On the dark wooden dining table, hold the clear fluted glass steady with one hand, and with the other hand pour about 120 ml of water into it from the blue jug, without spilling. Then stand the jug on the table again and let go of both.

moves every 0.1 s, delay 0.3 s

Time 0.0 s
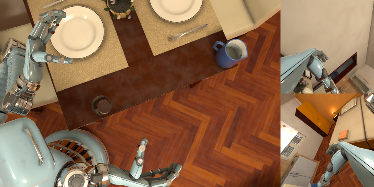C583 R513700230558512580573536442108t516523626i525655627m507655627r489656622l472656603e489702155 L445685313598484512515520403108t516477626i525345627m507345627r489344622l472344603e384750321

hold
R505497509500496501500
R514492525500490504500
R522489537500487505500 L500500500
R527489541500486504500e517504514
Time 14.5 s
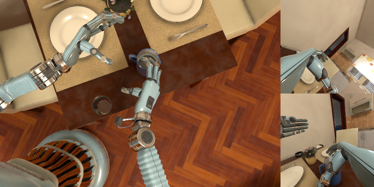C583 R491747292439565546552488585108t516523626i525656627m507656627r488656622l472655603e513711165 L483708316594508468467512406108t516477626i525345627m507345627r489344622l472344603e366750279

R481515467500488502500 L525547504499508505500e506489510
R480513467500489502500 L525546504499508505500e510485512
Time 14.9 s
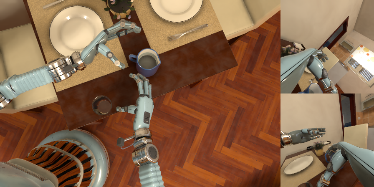C583 R484753279432563537538487591108t516523626i525656627m507656627r488656622l472655603e510708155 L493726317590512457456508410108t516477626i525345627m507345627r489344622l472344603e367747282

R491505485e502484501 L511521503500503503500e510489507
R496502494e501493501
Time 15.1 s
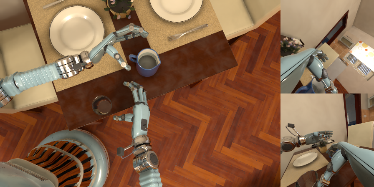C583 R480756271428562532531487594108t516523626i525656627m507656627r488656622l472655603e510704153 L498736317586515452451506413108t516477626i525345627m507345627r489344622l472344603e370743285

R499500499499499500500e501497502
Re501498503
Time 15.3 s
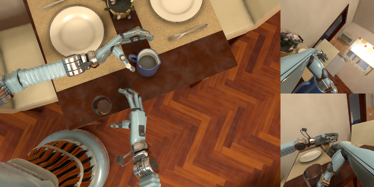C583 R477757266426561529526487596108t516523626i525656627m507656627r488656622l472655603e510701153 L501743318584516449447504415108t516477626i525345627m507345627r489344622l472344603e372741287

hold
hold
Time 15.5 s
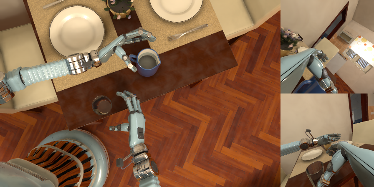C583 R476757266426561528526487596108t516523626i525656627m507656627r488656622l472655603e510700153 L502744318584517448447504415108t516477626i525345627m507345627r489344622l472344603e372740287

hold
R499500500
